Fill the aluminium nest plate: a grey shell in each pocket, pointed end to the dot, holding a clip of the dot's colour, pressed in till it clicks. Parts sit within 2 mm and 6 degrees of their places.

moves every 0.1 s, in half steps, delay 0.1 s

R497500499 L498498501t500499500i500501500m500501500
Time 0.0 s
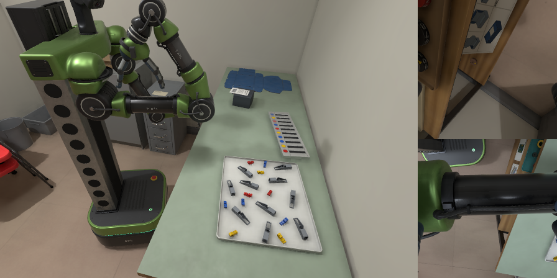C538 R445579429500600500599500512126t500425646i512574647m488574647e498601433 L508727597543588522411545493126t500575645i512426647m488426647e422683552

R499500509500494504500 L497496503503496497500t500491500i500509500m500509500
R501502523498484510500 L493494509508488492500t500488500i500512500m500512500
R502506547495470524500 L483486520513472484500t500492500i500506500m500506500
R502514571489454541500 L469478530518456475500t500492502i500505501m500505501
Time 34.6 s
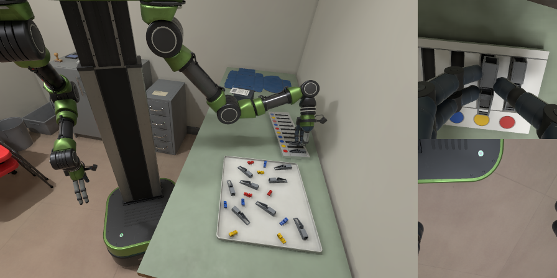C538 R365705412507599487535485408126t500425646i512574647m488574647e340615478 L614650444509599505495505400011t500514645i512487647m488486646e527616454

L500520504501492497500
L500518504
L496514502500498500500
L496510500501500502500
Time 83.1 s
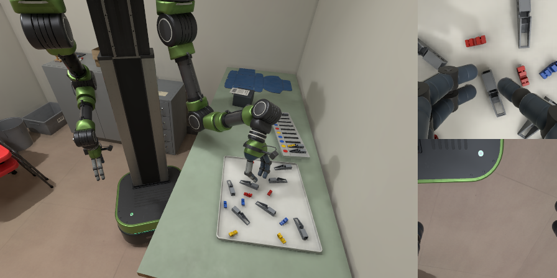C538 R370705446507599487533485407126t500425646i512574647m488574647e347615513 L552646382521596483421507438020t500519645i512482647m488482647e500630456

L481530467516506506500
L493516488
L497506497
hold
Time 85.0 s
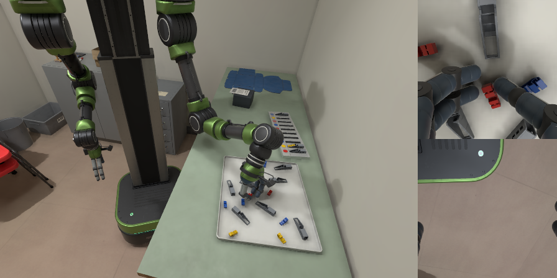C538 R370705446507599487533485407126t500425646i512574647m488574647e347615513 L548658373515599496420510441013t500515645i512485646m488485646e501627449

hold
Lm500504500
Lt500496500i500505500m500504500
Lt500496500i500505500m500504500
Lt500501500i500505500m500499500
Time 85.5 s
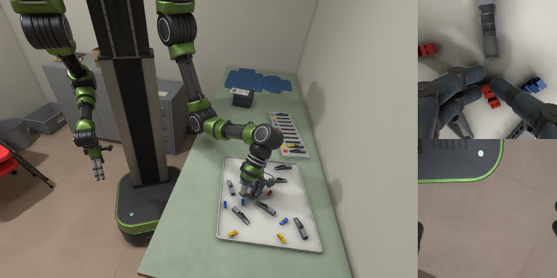C538 R370705446507599487533485407126t500425646i512574647m488574647e347615513 L548658373515599496420510441005t500511645i512490646m488488646e501627449

L501490502t500499500i500501500m500501500
L501472502t500497498i500501498m500504498
L510446513493494494500t500494498i500502498m500507498
L531420537486486487500
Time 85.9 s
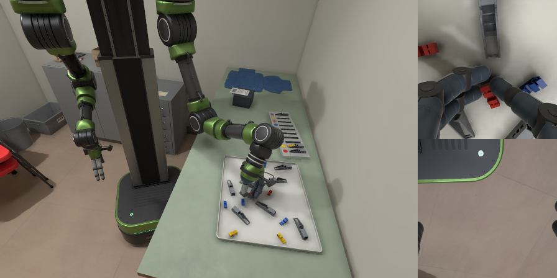C538 R370705446507599487533485407126t500425646i512574647m488574647e347615513 L548657373515599496420510441002t500510645i512494646m488488647e501627449

L556412565481478480500m500506498
L578418591480476474500i500501500
L593436606485476469500i500501500
L600454614493476468500m500507497
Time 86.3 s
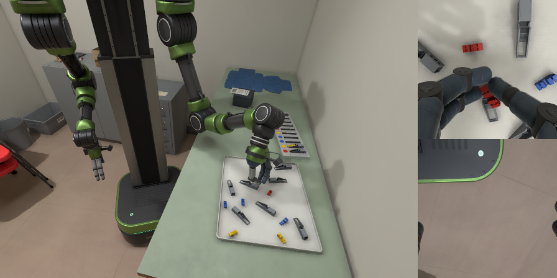C538 R370705446507599487533485407126t500425646i512574647m488574647e347615513 L556643382526596489427511432000t500509645i512496645m488488647e501629454

L606466616500478470500
L607478615505480472500
L608488617509482475500
L609496619512482477500
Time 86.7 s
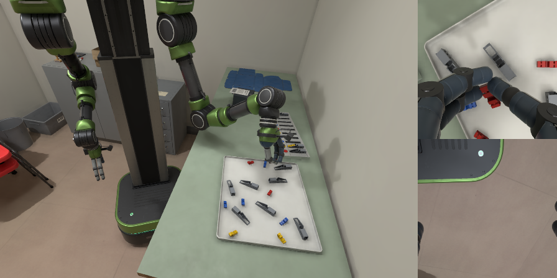C538 R370705446507599487533485407126t500425646i512574647m488574647e347615513 L574637401543590490439521423000t500509645i512496645m488489647e502631461

L609508619512482477500
L608520617509480475500
L601534609506480473500
L588548595505482476500
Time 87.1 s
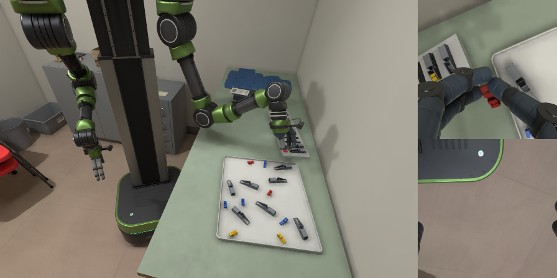C538 R370705446507599487533485407126t500425646i512574647m488574647e347615513 L593637421555583501451533419000t500509645i512496645m488489647e505631467

L565554572505488481500
L540552544503492488500
L518540523
hold
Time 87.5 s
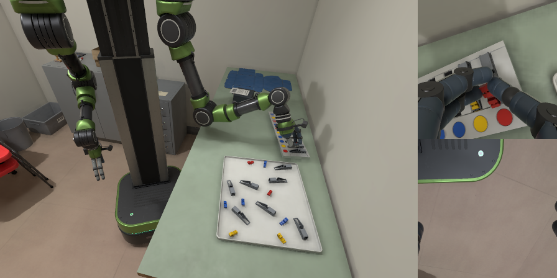C538 R370705446507599487533485407126t500425646i512574647m488574647e347615513 L606646435564577508462540416000t500509645i512496645m488489647e503632471

hold
hold
hold
L499504494518492501500
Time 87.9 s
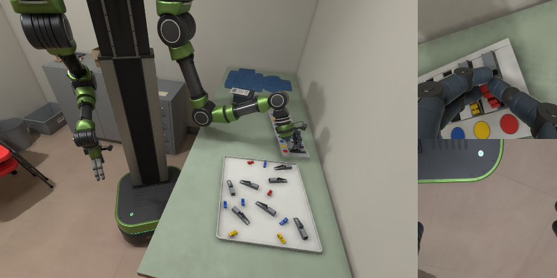C538 R370705446507599487533485407126t500425646i512574647m488574647e347615513 L607648436565576508463541416000t500509645i512496645m488489647e502633472

L501508487531484502500
L501512487529484503500
L499514492518490501500
L497512497509496501500
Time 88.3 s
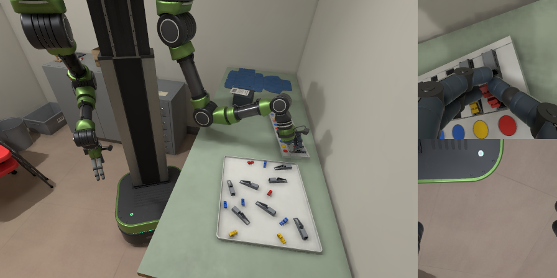C538 R370705446507599487533485407126t500425646i512574647m488574647e347615513 L607650435563575522468550420000t500509645i512496645m488489647e504631468

L497510499504498500500
L497508499
L498504496
L498502494497502499500
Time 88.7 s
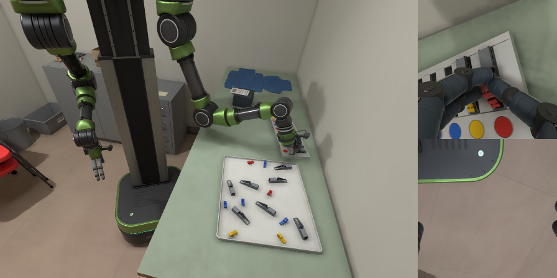C538 R370705446507599487533485407126t500425646i512574647m488574647e347615513 L607652435562574526470554421000t500509645i512496645m488489647e504631468

L498502496491504499500
L498502501483510501500
L501502506475514506500
L504500509475514517500
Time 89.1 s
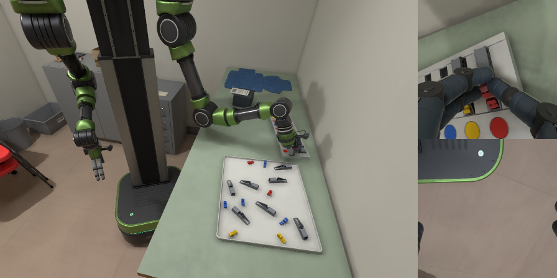C538 R370705446507599487533485407126t500425646i512574647m488574647e347615513 L607653434563575522468550420000t500508645i512496645m488488647e504632468

L507500510478512531500t500499500i500499501
L509500507487506542500t500501500i500498501m500506498
L510500502495504545500
L507500501499502533500t500499499m500505498
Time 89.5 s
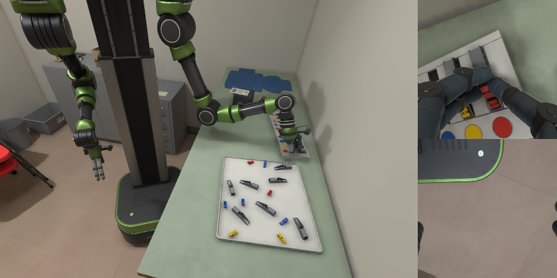C538 R370705446507599487533485407126t500425646i512574647m488574647e347615513 L608653435552585508456534417000t500510645i512496645m488489647e510630470

Lt500497499m500503499
L498500501501500506500
Li500501499m500504498
Lt500496499m500505498
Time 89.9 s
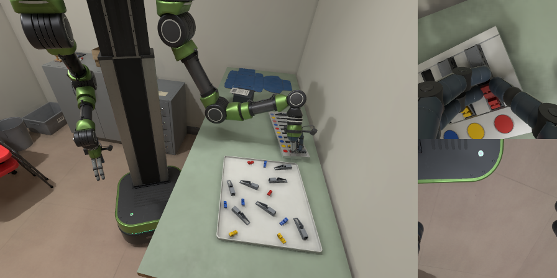C538 R370705446507599487533485407126t500425646i512574647m488574647e347615513 L608654435539592507451527417001t500510645i512495646m488489646e517626469

hold
Lt500498499m500503499
Lt500501500i500500501m500500501
Lt500502500i500498501m500498500
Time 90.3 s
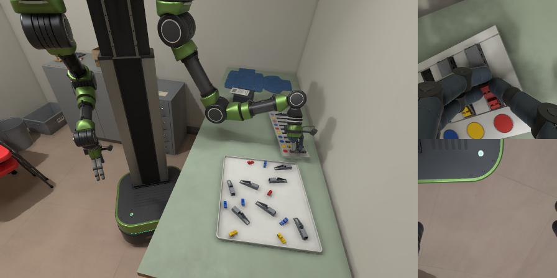C538 R370705446507599487533485407126t500425646i512574647m488574647e347615513 L608654435539592507451527417001t500510645i512495645m488489646e517626469

Lt500503500i500496500m500497500
Lt500504500i500495500m500496500
Lt500504500m500496500
Lm500498500
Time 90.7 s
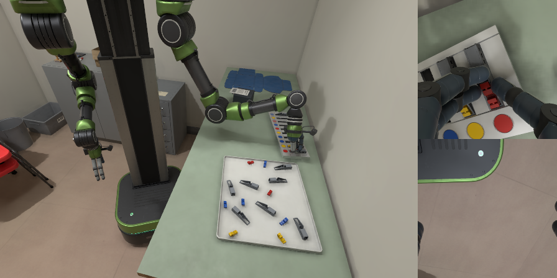C538 R370705446507599487533485407126t500425646i512574647m488574647e347615513 L608654435539592507451527417007t500513645i512492645m488486647e517626469

Li500495501
L498492501498496501500m500501500
L496484500494488502500
L494480501487476505500
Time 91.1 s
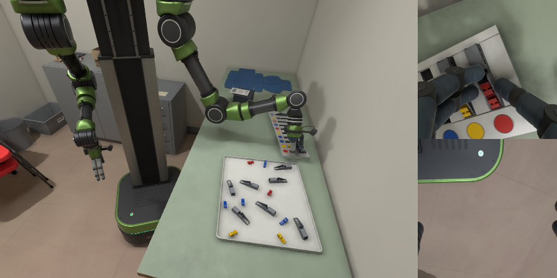C538 R370705446507599487533485407126t500425646i512574647m488574647e347615513 L608654435538592507451527417012t500516645i512488646m488484647e517626469

L490482502482466508500i500499500
L488488503478458509500i500499500
L487492501476454510500i500499500
L487494501476452510500i500499500m500499500
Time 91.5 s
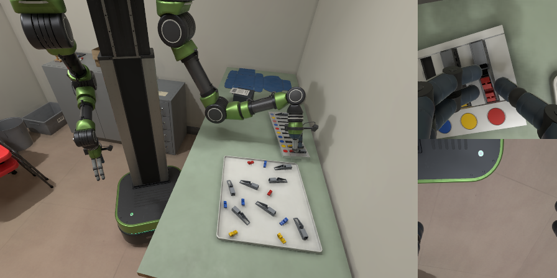C538 R370705446507599487533485407126t500425646i512574647m488574647e347615513 L607651435534594505466517408013t500516645i512486646m488485647e517626470

L486494504476452510500
L488494503480462509500
L492496501486476504500
hold
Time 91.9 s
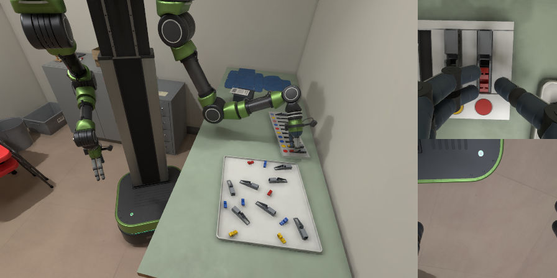C538 R370705446507599487533485407126t500425646i512574647m488574647e347615513 L605651435527596500491503400014t500516645i512485646m488485647e514628472

hold
L498498501500500500500
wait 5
L496498502
hold
hold
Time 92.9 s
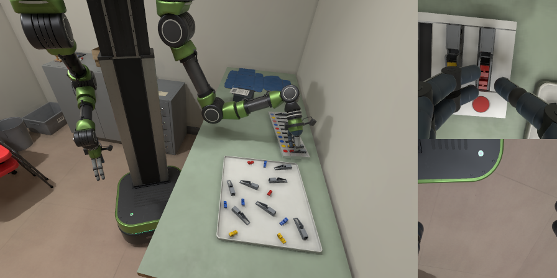C538 R370705446507599487533485407126t500425646i512574647m488574647e347615513 L605650435526596499496500400014t500516645i512485646m488484647e513628472

hold
Lt500497500i500504500m500504500
L497500499t500496500i500505500m500505500
L496506500m500505500
L496512500t500496500i500505500m500505500
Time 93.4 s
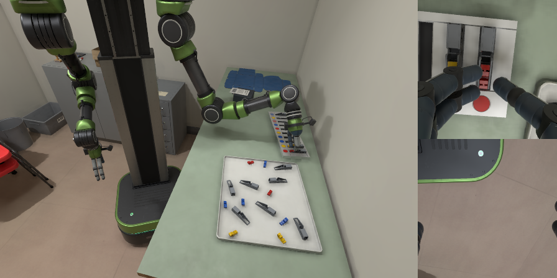C538 R370705446507599487533485407126t500425646i512574647m488574647e347615513 L605650435526596499496500400009t500514645i512488647m488487647e513628472

L498518501t500496500i500505500m500505500
L498522501t500496500i500505500m500505500
L498524501t500496501i500505500m500505500
L498524501t500500501i500501500m500501500
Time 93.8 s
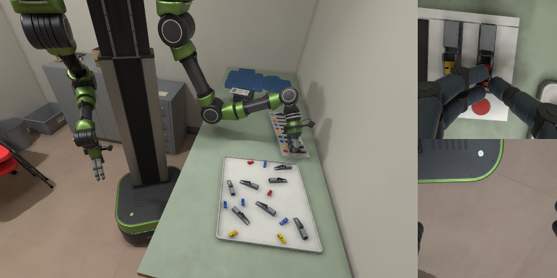C538 R370705446507599487533485407126t500425646i512574647m488574647e347615513 L604653435526596499496500400000t500509645i512493646m488493647e512629473

L499526498500502500500t500497498i500502499m500502499
Lt500493497i500504499m500504499
L501522497
hold
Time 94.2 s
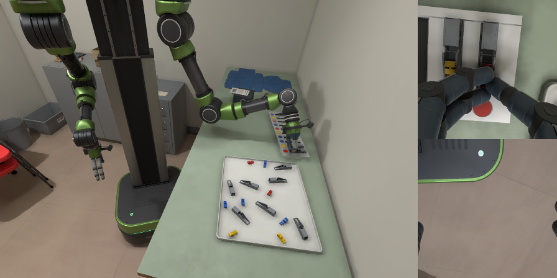C538 R370705446507599486533485407126t500425646i512574647m488574647e347615513 L604654436527596499495500400000t500507645i512498644m488498644e511629473

hold
hold
L502500499t500496498i500499501m500499501
L498478496t500503499i500493502m500493502
L483440481502504504500t500510500i500486502m500486502
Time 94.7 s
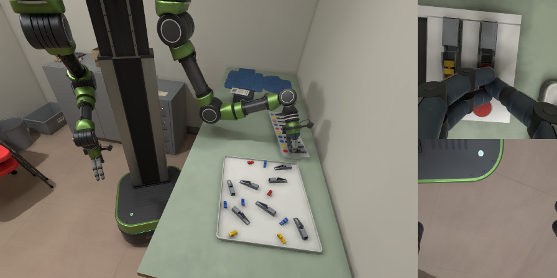C538 R370705446507599486533485407126t500425646i512574647m488574647e347615513 L604654436527596499495500400000t500506645i512499644m488499644e511629473

L459406461502508506500t500513501i500485502m500485502
L424402434504514509500t500510501
L398422413504520514500
L382448396505524517500
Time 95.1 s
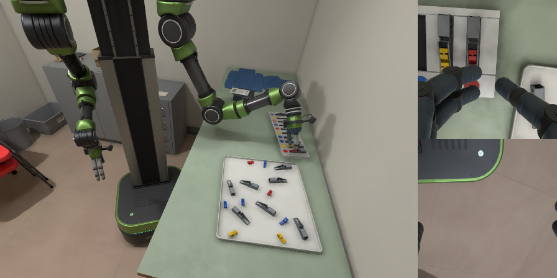C538 R370705446507599487533485407126t500425646i512574647m488574647e347615513 L599643430524597499491501400016t500518645i512484647m488484647e513628470

L377470389505528517500
L374488386507528517500
L372504387507530517500
L373520389508530518500
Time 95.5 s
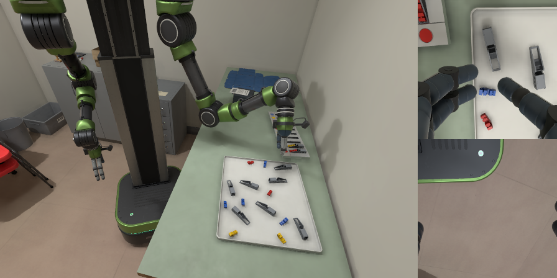C538 R370705446507599487533485407126t500425646i512574647m488574647e347615513 L579636412515599499476503403020t500519646i512482647m488482647e510628463

L378536391508530518500
L392552405509528516500
L410564421507524512500
L439562448506516508500
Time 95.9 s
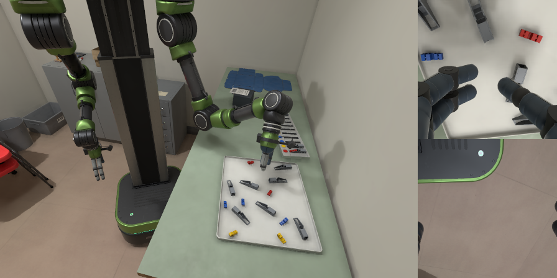C538 R370705446507599487533485407126t500425646i512574647m488574647e347615513 L558641393506600503459505409020t500519646i512482647m488482647e505628455

L466552471
L485532491499504503500
L495514498
hold
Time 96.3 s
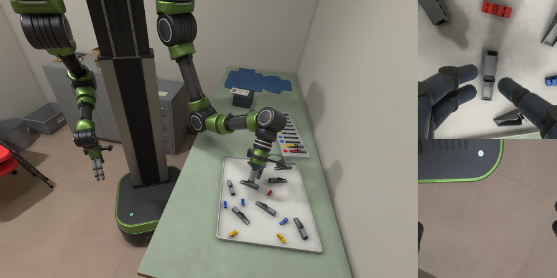C538 R370705446507599487533485407126t500425646i512574647m488574647e347615513 L550651386502600505453506412020t500519646i512482647m488482647e501629454

hold
L499506503
L499514503499500498500
L499522503
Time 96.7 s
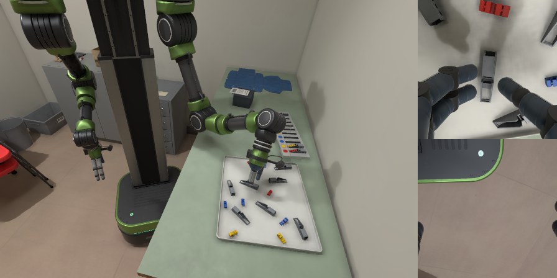C538 R370705446507599487533485407126t500425646i512574647m488574647e347615513 L550651386502600504452505412020t500519646i512482647m488482647e501629454

L499526503
L499526503
L498522501
hold
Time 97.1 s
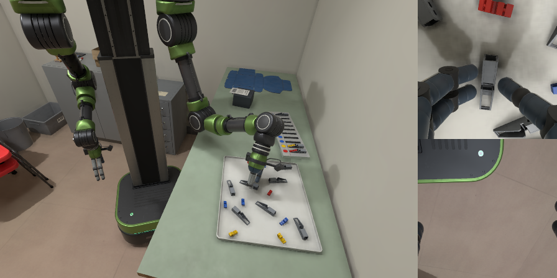C538 R370705446507599487533485407126t500425646i512574647m488574647e347615513 L550656386503600504452505412020t500519646i512482647m488482647e500630456

L498506501
hold
hold
hold
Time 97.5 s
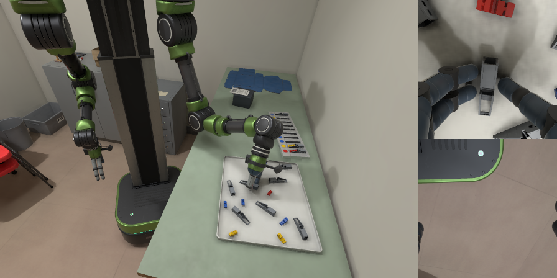C538 R370705446507599487533485407126t500425646i512574647m488574647e347615513 L550658386503600504452505412020t500519646i512482647m488482647e499630456

Lt500496500i500505500m500505500
Lt500495500i500506500m500506500
Lt500495500i500506500m500506500
Lt500495500i500506500m500506500
Lt500497499i500503499m500503499
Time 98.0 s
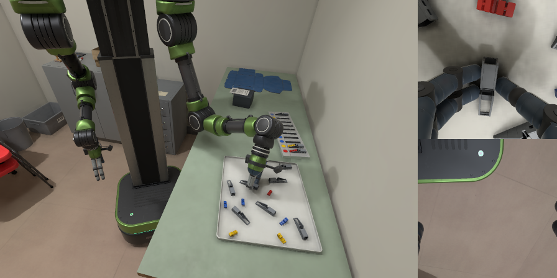C538 R370705446507599487533485407126t500425646i512574647m488574647e347615513 L550658386503600504452505412012t500516646i512487648m488487648e499630456

Lt500494497i500505497m500505497
Lt500491495i500507496m500507496
Lt500491496
L498494501
L498480501
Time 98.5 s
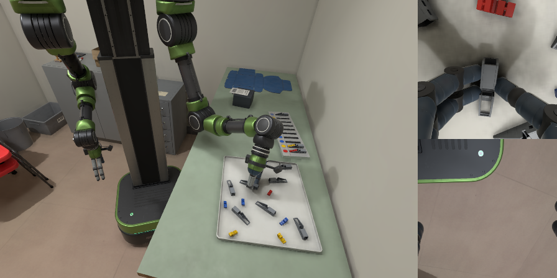C538 R370705446507599487533485407126t500425646i512574647m488574647e347615513 L550658386503600504452505412010t500515645i512487647m488487646e499630456

L504460505
L520436522500494500500
L543420545499488498500
L567420571494480496500
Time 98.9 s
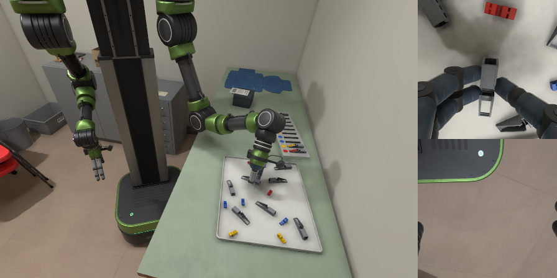C538 R370705446507599487533485407126t500425646i512574647m488574647e347615513 L552651388503600504453505412010t500515645i512487647m488487646e501630455

L584432590491474493500
L595450601490472491500
L600462608492472491500
L603474609494472492500
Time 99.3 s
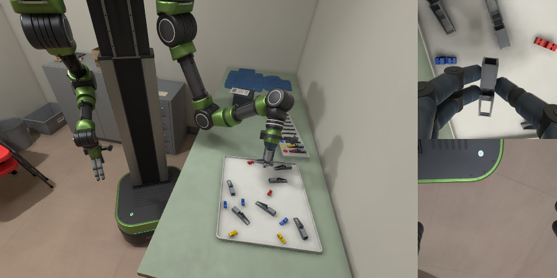C538 R370705446507599487533485407126t500425646i512574647m488574647e347615513 L566640402506600499467502406010t500515645i512487647m488487646e506629459

L603480609497474493500
L603488609499476494500
L604494608502478495500
L605504610503482497500
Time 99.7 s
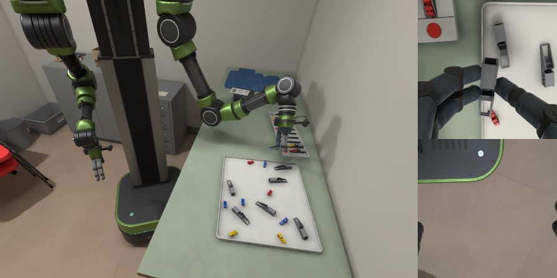C538 R370705446507599487533485407126t500425646i512574647m488574647e347615513 L584637421510599498482500402010t500515645i512487647m488487646e513627465

L604512608506484499500
L604520608507488501500
L600530603507490501500
L589542593504490500500
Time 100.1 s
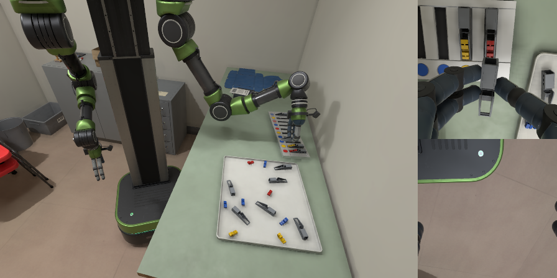C538 R370705446507599487533485407126t500425646i512574647m488574647e347615513 L602639439510600502490503401010t500515645i512487647m488487646e522623471

L572552578504490498500
L547550554
L526542530501496497500
L509526511
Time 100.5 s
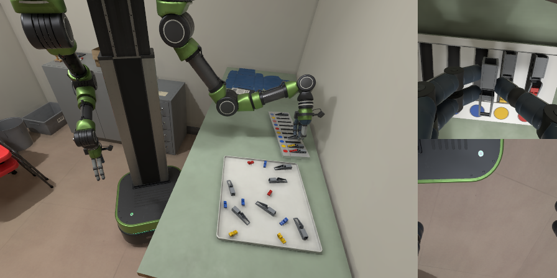C538 R370705446507599487533485407126t500425646i512574647m488574647e347615513 L614648452509599504495505400010t500515645i512487647m488487646e529619476

L502512504
hold
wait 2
L498500505
L499504509502500499500
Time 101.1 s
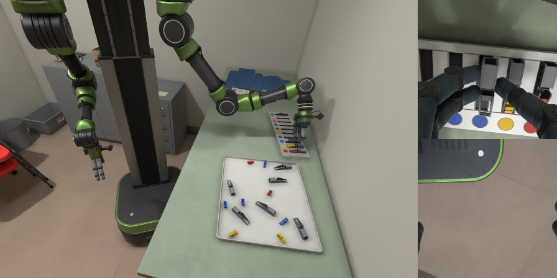C538 R370705446507599487533485407126t500425646i512574647m488574647e347615513 L615650453510599504496505400010t500515645i512487647m488487646e528620476

L499508509
L498510505
L499512503
L498514501
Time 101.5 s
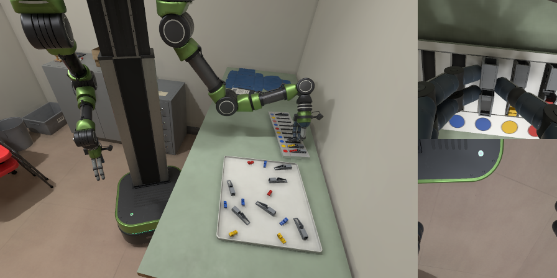C538 R370705446507599487533485407126t500425646i512574647m488574647e347615513 L615652454510599505496506400010t500515645i512487647m488487646e528620477

L496514502
L494510501501500502500
L494506501502500504500
L494504501501500506500
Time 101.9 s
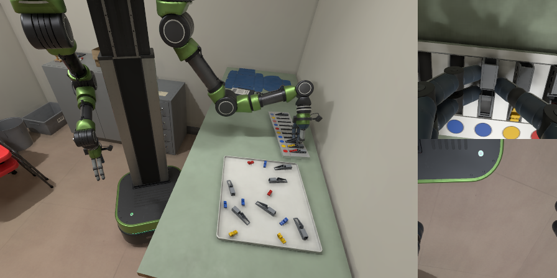C538 R370705446507599487533485407126t500425646i512574647m488574647e347615513 L615654454510599505496506400010t500515645i512487647m488487646e527620477

L496502500501500508500
L498500501499500509500
hold
hold
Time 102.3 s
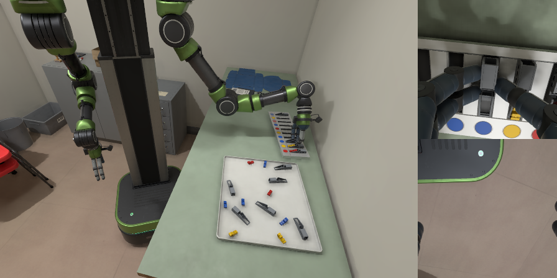C538 R370705446507599487533485407126t500425646i512574647m488574647e347615513 L614655454505600506495506400010t500515645i512487647m488487646e529619476

hold
hold
Lt500496499i500504499m500503499
Lt500499500i500501500m500501500
Lt500502500i500498500m500499500
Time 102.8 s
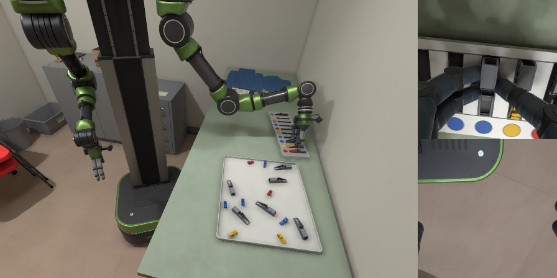C538 R370705446507599487533485407126t500425646i512574647m488574647e347615513 L614655454504600505495506400011t500515645i512487647m488487647e529619477

Lt500503500i500497500m500497500
Lt500504500
Lt500503500
hold
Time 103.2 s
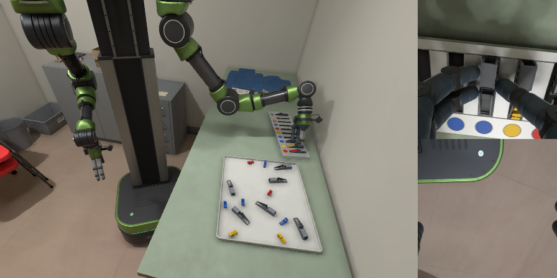C538 R370705446507599487533485407126t500425646i512574647m488574647e347615513 L614655454504600505495506400016t500517644i512484647m488484647e529619477

Lt500503501
L500490500
L500472500
L492450482i500499500m500499500
L480428452t500499500i500498500m500498500
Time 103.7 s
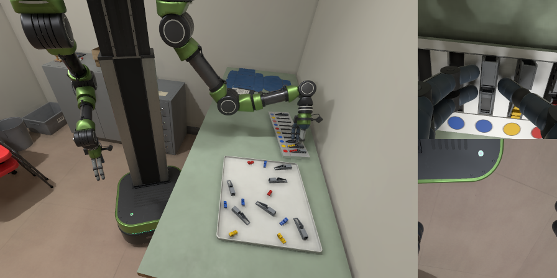C538 R370705446507599487533485407126t500425646i512574647m488574647e347615513 L614654454504600505495506400019t500520645i512484647m488484647e530619477

L464422415501498497500t500499500
L454432387501496497500
L446448368503494497500
L443464359501494497500
